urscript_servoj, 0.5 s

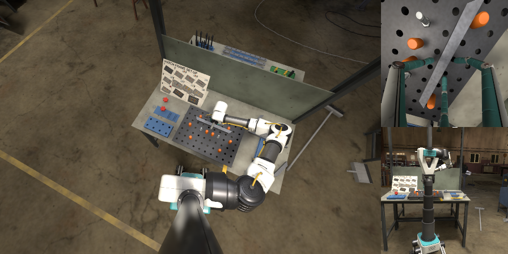R joints 69 39 -103 104 65 -68 94, 520 -139 881, 2 1 -100, 92 -38 2, 60, tips 0 -38 199, 31 17 199, -31 18 199. Torso joints 544. Base. Camera 31 -2 2043, 36 4 -93, 11 -99 0
servoj([1.1996, 0.6792, -1.8043, 1.8119, 1.1313, -1.1892, 1.6436])
rq_move(168)
set_thumb([0.000, -0.038, 0.199])
set_index([0.031, 0.017, 0.199])
set_middle([-0.031, 0.018, 0.199])
set_torso([0.544])
set_base([0.000, 0.000, 0.0000])

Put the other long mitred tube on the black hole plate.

servoj([1.2179, 0.6918, -1.7933, 1.8440, 1.1446, -1.2135, 1.6513])
rq_move(171)
set_thumb([0.000, -0.035, 0.199])
set_index([0.030, 0.018, 0.200])
set_base([0.000, 0.000, 0.0001])
